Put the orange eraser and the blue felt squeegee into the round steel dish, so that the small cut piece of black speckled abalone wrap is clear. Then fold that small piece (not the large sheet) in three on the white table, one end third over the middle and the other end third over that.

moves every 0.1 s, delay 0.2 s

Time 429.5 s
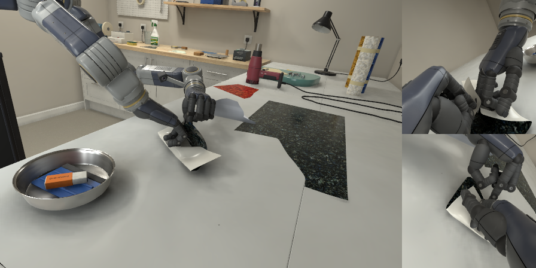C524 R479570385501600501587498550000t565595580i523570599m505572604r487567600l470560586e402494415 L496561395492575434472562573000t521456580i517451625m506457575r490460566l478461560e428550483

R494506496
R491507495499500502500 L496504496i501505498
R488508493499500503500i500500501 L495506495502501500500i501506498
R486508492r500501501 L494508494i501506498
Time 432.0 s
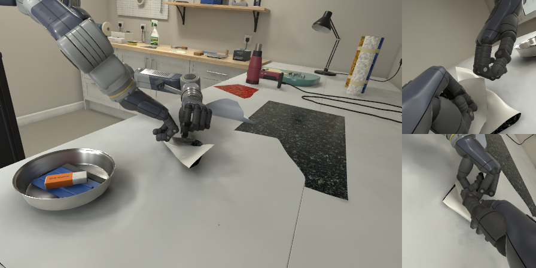C524 R475560377501600501587498550000t565596580i523567597m505569604r488563597l470558584e403489414 L494567393491576435472561574000t521456580i518455623m506457575r490460566l478461560e427552481

R537476486504500494500t501499500l500499499e513497467
R543486494502500497500e512506465
R542496501e510512465
R536501504e508512465
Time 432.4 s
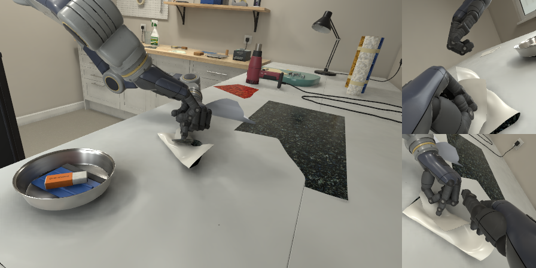C524 R491548371509599506586489550000t564596580i523565596m505568602r488562596l470557583e408486400 L494567394492576435472561574000t521456580i518455623m506457575r490460566l478461560e426552481

R521503503e504510478
Re501506491
R500500501
hold
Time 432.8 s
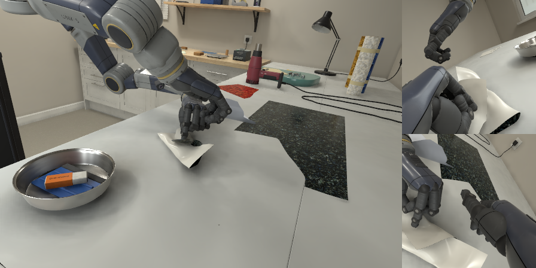C524 R501549372509599506586489550000t564596580i523565596m505568602r488563596l470557583e409490390 L494567394491576435472561574000t521455580i518455623m506457575r490460566l478461560e426552482

R499500500 Lt500501500
L495508497501498500500
L494508496501495500500
L492508495501493500500i502510495
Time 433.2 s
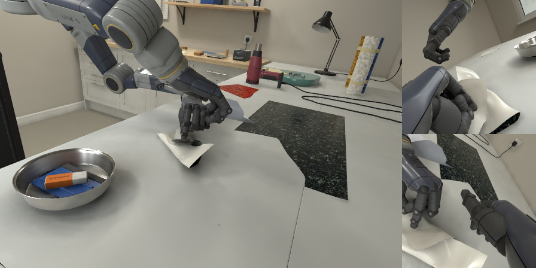C524 R501549372510599506586488550000t564596580i523565596m505568602r488563596l470557583e409490390 L494567393493576435472561574000t521456580i518455623m506457575r490460566l478461560e426552482

L491508494500491501500
L490508493500490501500
L489508493501490500500t501500500i502511495
L489508493501492500500
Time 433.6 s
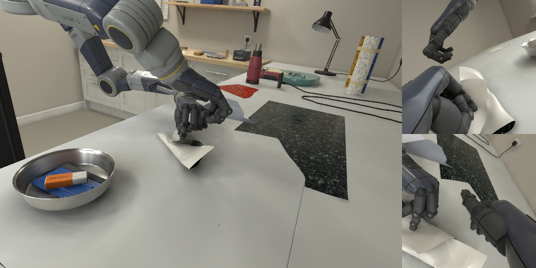C524 R502549372510599506586488550000t564596580i523565596m505568602r488563596l470557583e409490391 L493567392502575434462561569000t521456580i518456623m506457575r490460566l478461560e419557482

L489508493500494501500i502510495
L491508493500497501500
Li502510495
L493508495501501501500
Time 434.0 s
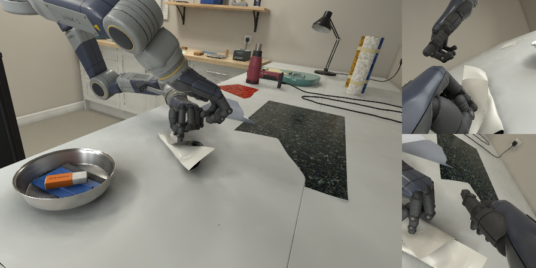C524 R502549372510599506586488550000t564596580i523565596m505568602r488563596l470557583e409490391 L492567391509575435455562564000t521456580i518455623m506457575r490460566l478461560e413559482

Li502511495
R498501500501501499500
R495511504501507498500
R491523508501513497500 Li502510495
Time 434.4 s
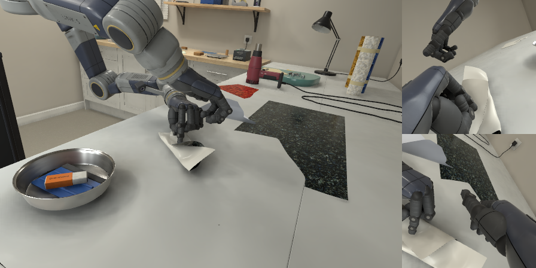C524 R501549372511599506586488549000t564596580i523565596m505568602r488563596l470557583e409490391 L492567391510575435454561564000t522456580i518455623m506457575r490460566l478461560e413559482

R491527507500510498500 Lt499500501
R494526503
R499524500500501500500e501512495
R502522501e502511491 Li502511495
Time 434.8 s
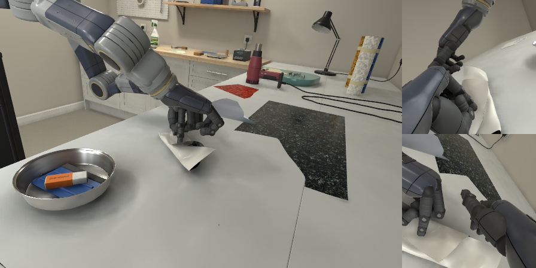C524 R499560375514599505592485537000t564595580i523565596m505568602r488563596l470557583e407495401 L492567391510575435454562564000t521456581i518455623m506457575r490460566l478461560e413559482

R504519501 L493508495
R503519502 Lt500499499
R502518501 Li502510495
R500516501
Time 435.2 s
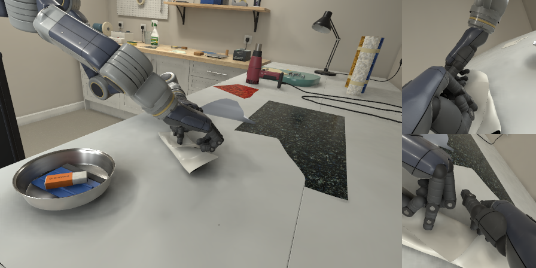C524 R501570376514599505592485537000t564595580i523565596m505567600r488563596l470557583e408499397 L492567391510575435454562564000t521456581i518455623m506457575r490460566l478461560e413559482

R499513501m500501503
R498511501 Lt499500500
R497510501i500501501m500501504 Lt499501500i503512494
Rm500502505
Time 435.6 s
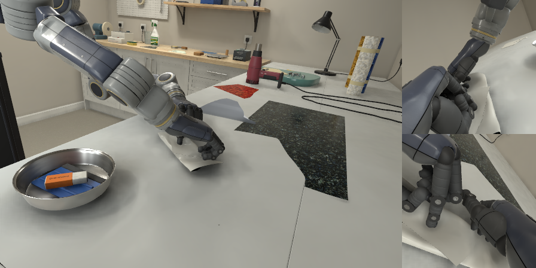C524 R502572376515599506592484536000t564595580i522565595m505567599r488563596l470557583e408502395 L492567391510575435454561564000t521455580i517454624m506457575r490460566l478461560e413559482

Ri500501502
Rm500502505 L494507496i503513494
Ri500501503 Lt499501500i503514494
Rm500503505 Li503513494
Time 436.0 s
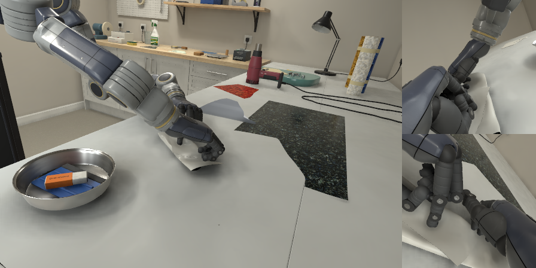C524 R502573376515599506592484536000t564595580i522565595m505567600r488563596l470557583e408502395 L492567391510575435454561564000t521455580i517454624m506457575r490460566l478461560e413559482

Ri500502503 Li502511495
hold
Ri500502503 L494507497
Rm500504505 L495501498
L496493501
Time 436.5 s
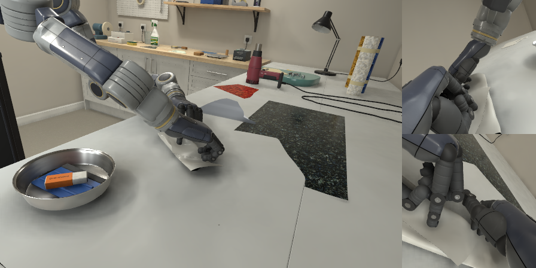C524 R502573376515599506592484536000t564595580i522565596m505567601r488563596l470557583e408502395 L492567391510575435454561564000t521456580i519454624m506457575r490460566l478461560e413559482

L494483513i501511495e501499509
R497507502 L495474527i501509495
R496508506 L497471538504500499500t500501500
R495508511 L497474543508500498500i501504498
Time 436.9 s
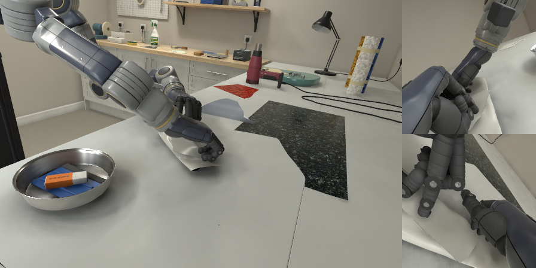C524 R502573376516599506592483536000t564595580i522566596m505567602r488563596l470557583e408503396 L490560397509576436455561565000t520456580i519462621m506457575r490460566l478461560e412559485

R494508516m501504505 L498476546510499497500t501499500i500501500
R492508521i501500502 L498477548512499496500i499497502
R490508525 L498477549513500496500i499494503
R489508529i501499501e496499514 L498479550512500497500i499495502
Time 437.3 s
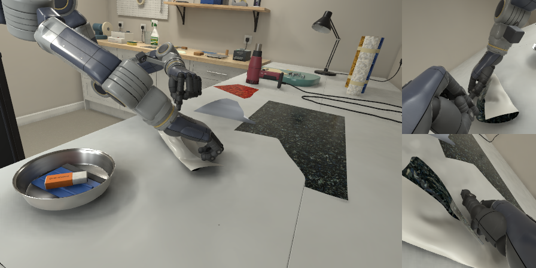C524 R501573377516599505593483534000t564595580i522567597m505568602r488563596l470557583e407502399 L490549416514584448457553573000t521457581i519461621m506457575r490460566l478461560e413558491

R487508530i501498501 L498481546510499497500i499496502
R486508528i501498500m501501503 L498484537509499497500i499496502e508490518
R486509528r500500501 L498491521
R485509529i500498500m501499502 L499497506i500498501
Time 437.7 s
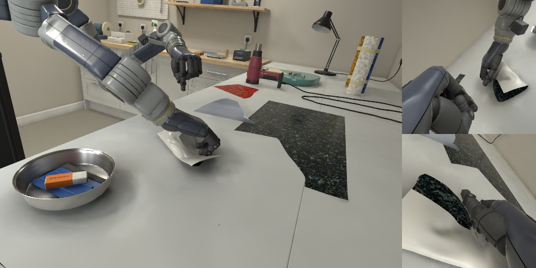C524 R499572382516599505593483533000t564595580i523566598m505571603r488563596l470557583e406500405 L490541436519591462458543580000t521456580i518454624m506457575r490460566l478461560e416554498

R486508528m501498502
R487509526i500500501
R489509522m501497502
R491509519m501497501
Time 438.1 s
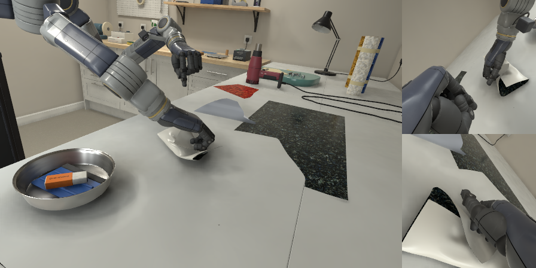C524 R497572388516599505593483533000t564595580i522564596m505570603r488563596l470557583e403499411 L490541437519591463458542581000t521456580i518453624m506457575r490460566l478461560e416554499

hold
Ri501501501m500498502
Rm500498502r499501501 L499499501
Ri501502501
Rm501498501 L499499502
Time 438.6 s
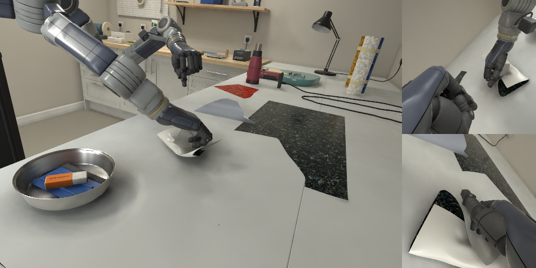C524 R496573389516599505593483534000t564595580i522564596m505568602r487563596l470557583e403499412 L490541437519591463458542581000t521456580i518453624m506457575r490460566l478461560e416554499

L499499503
Ri501502501m501497501
hold
Rm500497501r501501502
R494508513i501502501
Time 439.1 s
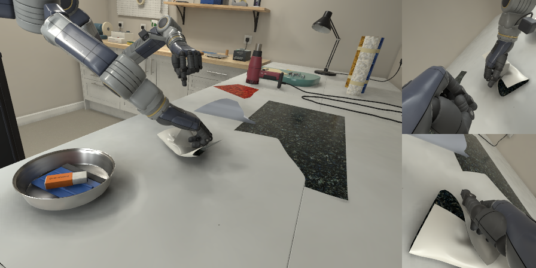C524 R496573389516599505592483534000t564595580i523565596m505568602r487563596l470557583e403499412 L490541438519591463458542581000t521456580i518453624m506457575r490460566l478461560e416554499

R492508515i501503501
R489508519
R486508523r500500501
R485508524i500501502
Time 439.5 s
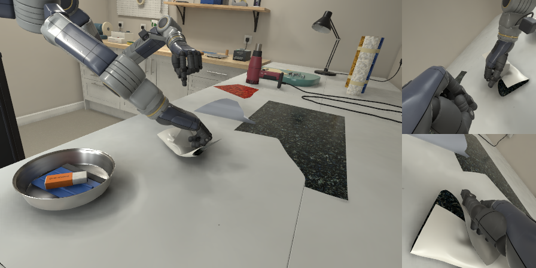C524 R495573390516599505593483534000t564595580i523566596m505567602r488564597l470557583e402499413 L490541438519591463458542581000t521456580i518453624m506457575r490460566l478461560e416554499

R486508526
R487509526r500499500
R486509529i501499501e493500511 L500500501
R485509529r500499499
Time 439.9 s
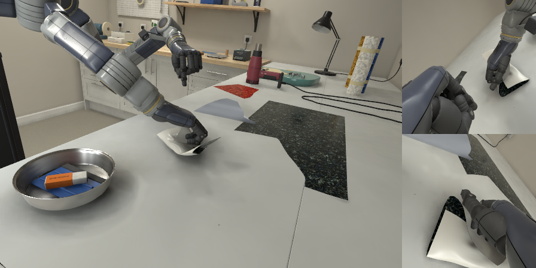C524 R493572394516599505593483533000t564595580i522568597m504568602r488563597l470557583e400499418 L490541437519591463458542581000t521456580i518453624m506457575r490460566l478461560e416554499

R488509522i501499501
hold
R492509518i501499500
Rm502498501
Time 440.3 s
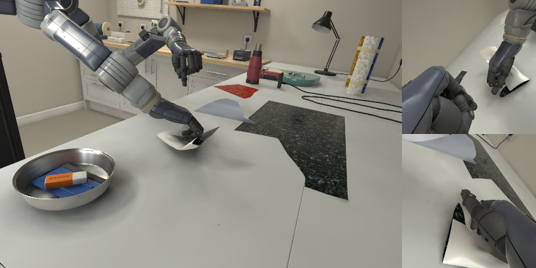C524 R491572398516598505593483533000t564595580i522566597m504568602r488563596l470557583e398497421 L490541438519591463458542581000t521456580i518453624m506457575r490460566l478461560e416553499

hold
hold
hold
L499500501
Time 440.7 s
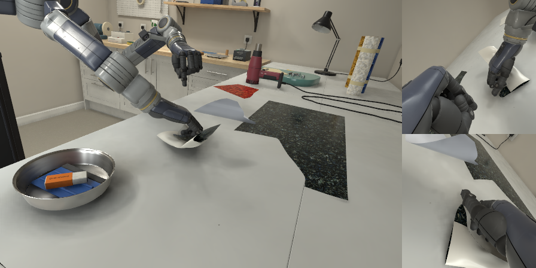C524 R490572399516599505593483533000t564595580i523565596m505567602r488562596l470557583e398497422 L490541438519591463458542581000t521456580i518453624m506457575r490460566l478461560e416553499

R494509513r499501500
Ri500501501
R495508511m501498501
R496507507
R497507502i500502501
R498506499r501500501
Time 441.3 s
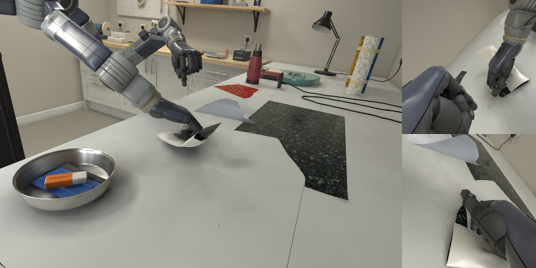C524 R490573399516599506592483534000t564595580i522564596m505567601r487563596l470557583e398498421 L490541438519591463458542581000t521456580i518453624m506457575r490460566l478461560e416553499

R497505496
R496504492
R495504490i500502502 L499499500
R493504488 L499499499
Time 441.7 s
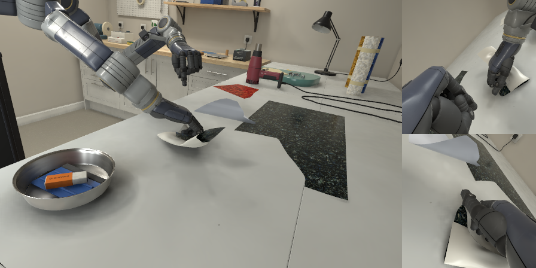C524 R490572398515599506591483537000t564595580i522566596m506568602r488563597l470557583e399498420 L490541438519591463458542581000t521456580i518453624m506457575r490460566l478461560e416553499

R492504486m499497500 L499499498
R492504486m499496499
R493504489i500499500m499496499
Ri500499499m499495498r500499499
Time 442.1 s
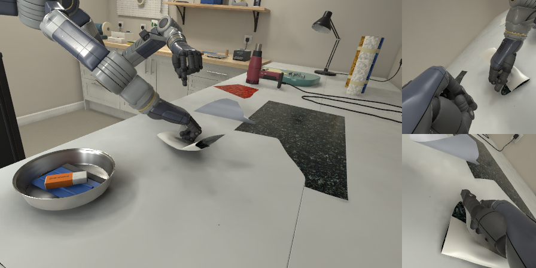C524 R488572395515599506591484537000t564595580i522567598m506569603r488563597l470557583e400498419 L490541438519591463458542581000t521456580i518453624m506457575r490460566l478461560e417553499

R497504496
Ri500499499m499496499e502499497
R497504496m499497499
Ri500499499
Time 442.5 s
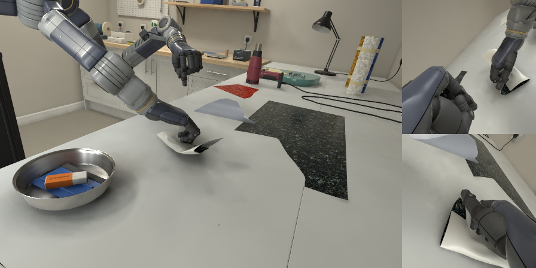C524 R488572394515599506591484537000t564595580i522566597m505567602r488563596l470557583e400497419 L490541438519591463458542581000t521456580i518453624m506457575r490460566l478461560e416553499

hold
R496504494500499501500r499500500
R494505492500497501500i500499500
R494505490499497501500
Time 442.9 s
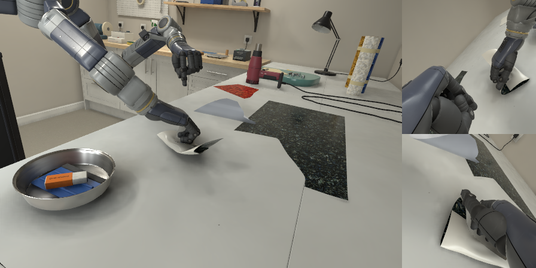C524 R488572394515599506591484539000t564595580i522566596m505567601r488563596l470557583e400497418 L490541438519591463458542581000t521456580i518453624m506457575r490460566l478461560e416553499

R493505489499497501500
R492505488500496501500m500497500
R492505488500496502500r501499500
R492505488499496502500
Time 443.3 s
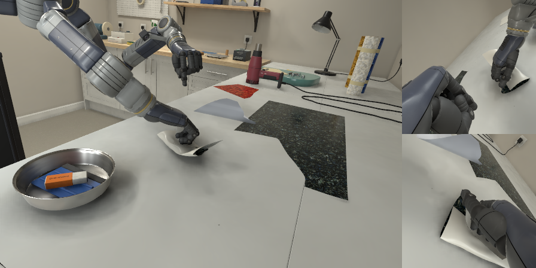C524 R487573392515599507588483545000t565596580i522565596m505568601r487563596l470557583e401498416 L490541438519591463458542581000t521456580i518453624m506457575r490460566l478461560e416553499

R492505488499497501500
R492505489499498501500r500499500
hold
R495506493m500494499
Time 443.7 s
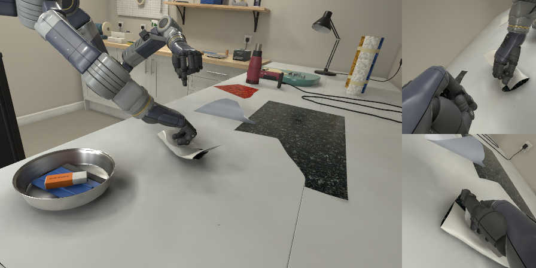C524 R485572390515599508585484550000t564596579i522565596m505570602r488563596l470557583e402498414 L490541438519591463458542581000t521456580i518453624m506457575r490460566l478461560e416553499

Rm500493499
Rt500500501
R495506493502500503500 L502505492497502501500
R495506492505498505500m500492499 L505514482492504503500
R496506492507497506500m500492498 L508520475488505504500
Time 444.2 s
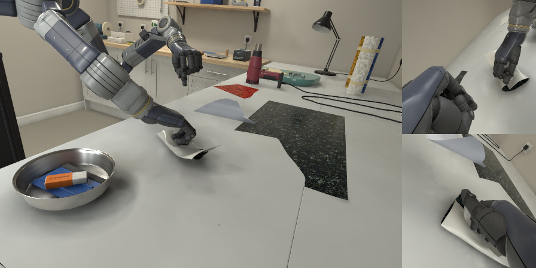C524 R485572390514599509585484550000t564596580i522565596m505570602r488562596l470557583e403498413 L491542437518590461459543581000t521456580i518453624m506457575r490460566l478461560e416553499

R496505492507497507500m500491498 L509521473487506505500
R495506492506498506500 L508521475486506505500
R495506493504500505500 L507519477486505505500
R495506493502501504500r500501500 L505517476490504503500
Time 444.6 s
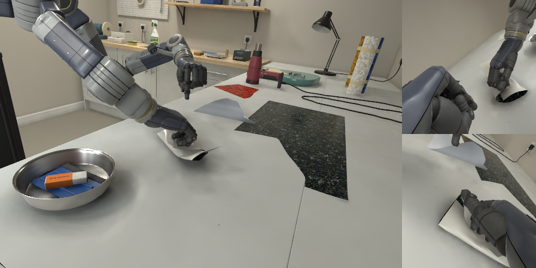C524 R485572390507598520583483553000t564596580i522565596m505569602r488562596l470557583e406499405 L494551425506582443462555575000t521456580i518453624m506457575r490460566l478461560e416555494

Rm501492497 L502516473495502501500
Rr500501501 L498514473498501501500
Rr500501501 L495511476
L494508483
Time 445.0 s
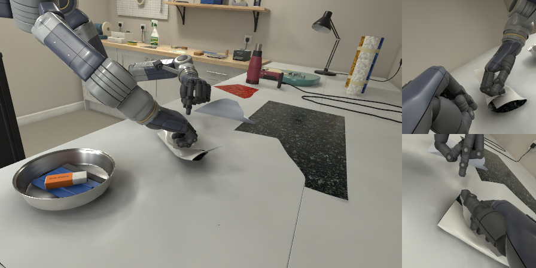C524 R485572390505597523583483553000t564596580i522565596m506568601r488563596l470557583e406499404 L495558414500576435463561570000t521456580i518453624m506457575r490460566l478461560e417556489

L493507488
L492508491
Rm499493499 L492509492
L492510492
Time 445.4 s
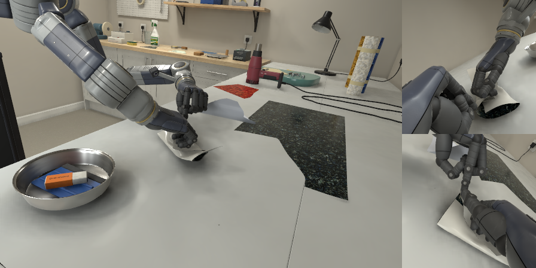C524 R485572390505597522583484553000t564596580i522565596m506567601r488563596l470557583e406499404 L492562409501576435462561570000t521456580i518454624m506457575r490460566l478461560e415557487

L493512493i499497501
R495506495 L493512493
Rr500500501 L494511494i499497501
L495509495i499497501
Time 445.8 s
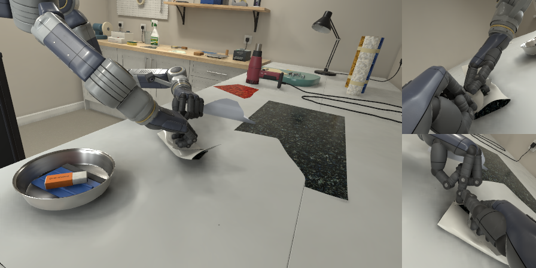C524 R485572390505597522583484553000t564596580i522565596m505567602r488563596l470557583e406499404 L490566407501576435462561570000t521456580i517453624m506457575r490460566l478461560e412559486

Rm499495498
hold
Ri500501500r500500502
Rm500496499
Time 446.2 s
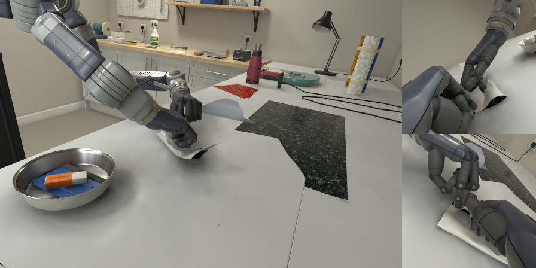C524 R485572390505597522583484553000t564596580i522565596m504566601r488563596l470557583e406499404 L490567407501576435462561570000t521456580i517452625m506457575r490460566l478461560e412559485

R496503495499501501500m500497500
R497498494497503500500e500495504 L497504496
R500494493496505499500m501498500 L496504495500500500500
R503491493496506498500r500499500 L495503494500499500500
R508489494496506498500m501501501r500498499 L493503493501498500500
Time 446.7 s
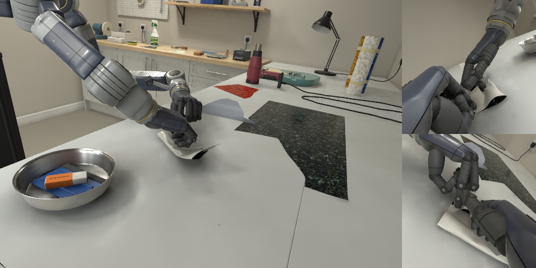C524 R485571389506598520584485551000t564596580i522566596m504564601r488564598l470557583e406497406 L490567407501576434462561570000t521456580i517452625m506457575r490460566l478461560e411560485

R513488495495507497500m500503501 L491504492501497501500
R517490496495507497500m500504501r500499499 L490504491500497501500
R518493497496506498500m500503500r500500499 L489504491500497501500
R517497497497506498500 L489504490501497501500
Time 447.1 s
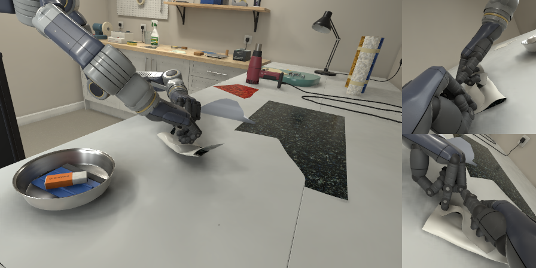C524 R490567386511599512589485544000t564596580i522566596m505565602r488562597l470557583e405496409 L489567406505575435459561567000t521456580i517453624m506457575r490460566l478461560e407561484

R515499498497505498500r500501500 L491504491501498500500
R511499499498503499500 L493504492
R507500499 Li500501500
R503500498 Li500502499
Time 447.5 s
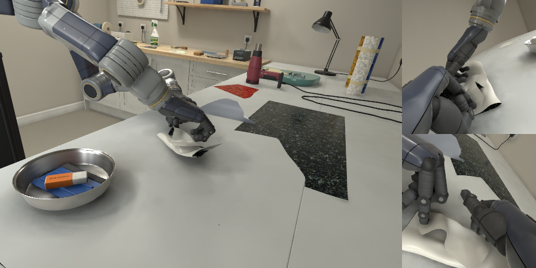C524 R498566385513599506591485538000t564596580i522566596m505567602r488563596l470557583e405498407 L487567404509575435456562565000t521456580i517450625m506457575r490460566l478461560e404562483

hold
Li500502499
Li500504499
Li501505499
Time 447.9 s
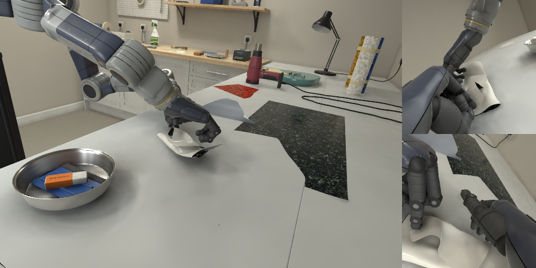C524 R500566385513599505592486537000t564596580i522566596m505567602r488563597l470557583e405498406 L487567404509575435456562565000t521456580i517450625m506457575r490460566l478461560e404562483

R498502500 L496505497501503501500i500504499
R497505500e501500499 L497505499501506501500e511496506
R496509501 L498505501501509501500i501504499
R496510501 L498504502501510501500i501505498
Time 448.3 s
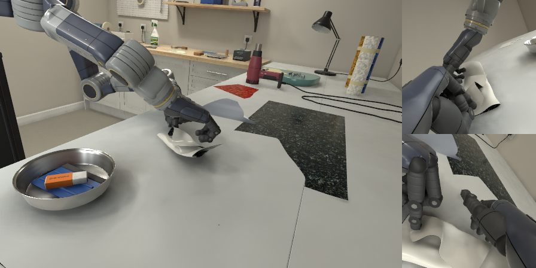C524 R499567385514599505592485537000t564596580i522566596m505567602r488563597l470557583e405498406 L487567404508575435457562566000t521456580i517450625m506457575r490460566l478461560e406562484

R496511502 L499504503501509501500i501506498
R496511502 L499503504500508501500
R496510503 L497503503500508501500i501508497
R496510503 L497502502501507500500i501509497
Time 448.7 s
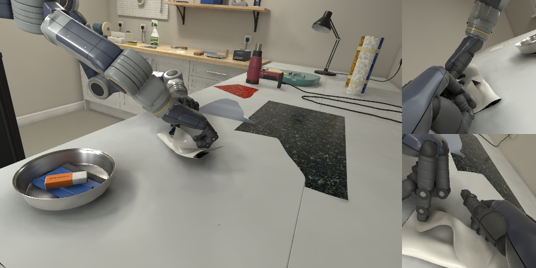C524 R498571386514599505592485537000t564596580i522566596m505568601r488563597l470557583e405500406 L488567406499576434465561571000t521456580i517448626m506457575r490460566l478461560e412559486

R495509503 L497502501501504500500i502509497
Rm500498501r500499500 L497502501i502510497
hold
Rm500497502 Li501510496
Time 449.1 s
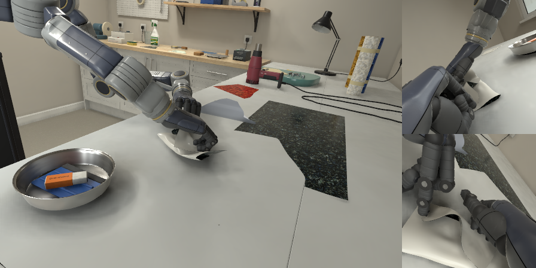C524 R499573386515599505592484537000t564596580i522566596m505569600r487563596l470557583e405501407 L488567407495575434470561573000t521456580i517449625m506457575r490460566l478461560e415558487

Li501509497
hold
R495503502m500496502
R495499502
R496494503 L498497501
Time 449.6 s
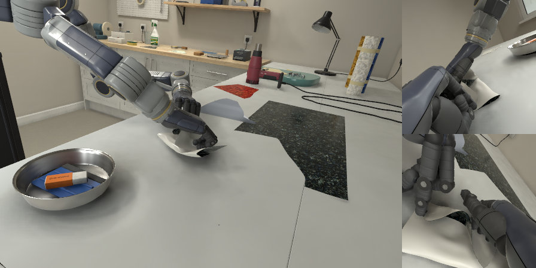C524 R499573386515599505592484537000t564596580i522566596m505569601r487563596l470557583e405501407 L488567407494575435470561573000t521456580i517452625m506457575r490460566l478461560e415558487

R498490503 L497491503
R501487505m501498500 L496484513501499500500
R504486507e502492498 L494477524501496500500
R505487513m500502499 L494473531501495499500i500499500
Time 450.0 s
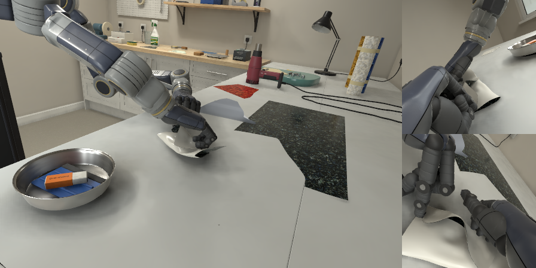C524 R498570388514599505592485537000t564596580i522566596m505565603r487562596l470557583e404499408 L487565408494576435470561573000t521456580i518456623m506457575r490460566l478461560e414558488

R505490519 L495473533502495499500i499497501
R502492524 L496475533506494497500
R497495526 L497477531511493496500i499495502
R493496526 L498476532514492495500i499497501e503493515
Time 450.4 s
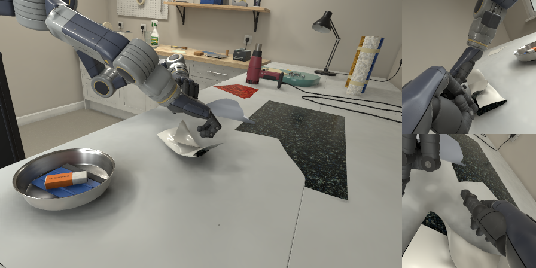C524 R501565395514599505592485537000t564596580i522566596m505567602r487562596l470557583e404497411 L486554422501578437465559573000t521456580i518456623m506457575r490460566l478461560e410559491

R489498525 L498474535514492494500i500498501e505491518
R487499524 L497476535513493495500
R487500523 L498479531511494496500
R491499514 L499486520507496497500
